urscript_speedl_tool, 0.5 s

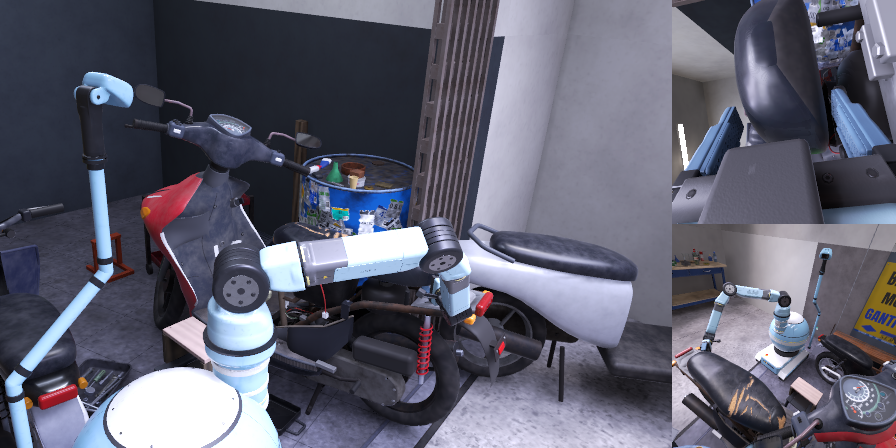R 390 936 1790, -26 -1 96, 1 100 2, 93. Camera 1674, 3 39 92, 100 -7 0

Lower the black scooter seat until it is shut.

speedl(in_tool([0.000, -0.014, -0.115, 0.00, 0.00, 0.00]), a=5)
rq_move(1)
